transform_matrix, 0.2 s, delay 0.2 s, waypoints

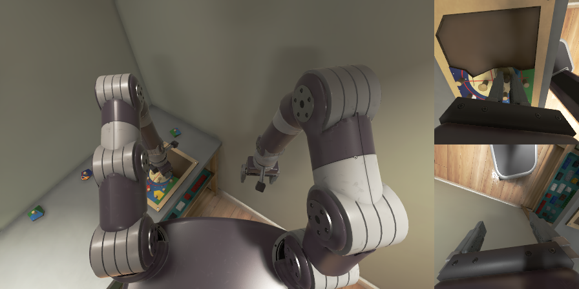R 328 -124 922, 0 0 -100, 0 100 0, 94. L 392 256 789, 0 0 -100, -71 -71 0, 18. Base. Camera 13 5 1602, 56 3 -83, 6 -100 0
right matrix: -1.000 0.000 -0.002 0.328 0.000 1.000 -0.001 -0.124 0.002 -0.001 -1.000 0.922; gripper: 0.094
left matrix: 0.708 -0.706 0.001 0.392 -0.706 -0.708 0.001 0.256 0.000 -0.001 -1.000 0.789; gripper: 0.018
base: 0.000 0.000 0.000

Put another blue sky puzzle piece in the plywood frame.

right matrix: -1.000 -0.001 -0.001 0.327 -0.001 1.000 0.000 -0.123 0.001 0.000 -1.000 0.923
left matrix: 0.702 -0.712 0.003 0.392 -0.712 -0.702 0.002 0.256 0.000 -0.003 -1.000 0.791; gripper: 0.021
